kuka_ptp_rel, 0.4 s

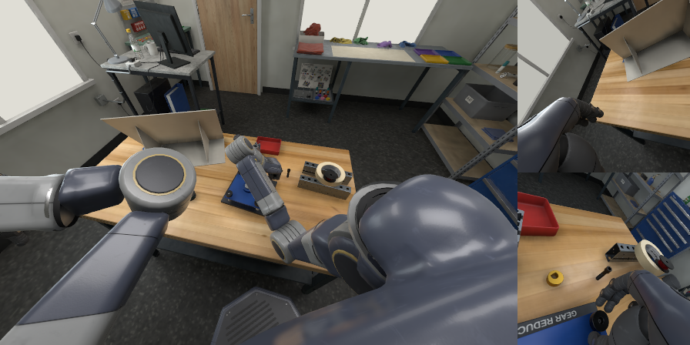R joints -3 29 -1 87 -40 -115 81, 477 -299 867, 0 0 -100, -8 -100 0, 33, tips 15 22 124, 24 71 125, 7 70 125, -10 40 66, -22 39 59. L joints -38 96 64 110 -69 -99 -66, 467 275 1120, 0 0 -100, -100 -1 0, 96, tips 15 12 123, 21 -106 124, 4 -106 125, -13 -107 122, -28 -104 102. Torso joints 580. Base. Head -30 50. Camera 101 -39 1437, 56 -32 -76, -50 -87 0

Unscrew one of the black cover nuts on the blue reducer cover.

R: PTP_REL {A1 -9.62, A2 3.56, A3 14.37, A4 -4.57, A5 -8.20, A6 -0.13, A7 3.26}
R: GRIP(33.4)
L: PTP_REL {A1 -0.08, A2 -0.10, A3 0.07, A4 0.13, A5 0.08, A6 0.05, A7 -0.04}
SET_torso({t1 0.8})
